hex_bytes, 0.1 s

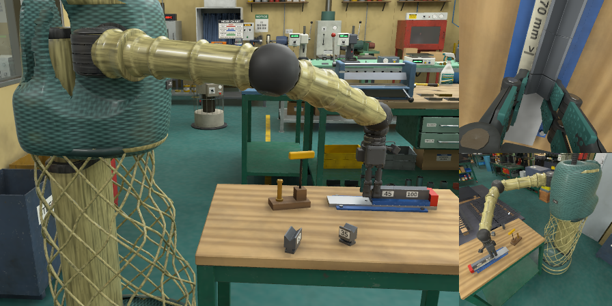R 434 512 1293, 0 100 0, -8 0 -100, 29. Base. Camera 563, 0 29 96, 100 1 0

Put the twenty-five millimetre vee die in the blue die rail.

814804800800800800FFF800800800
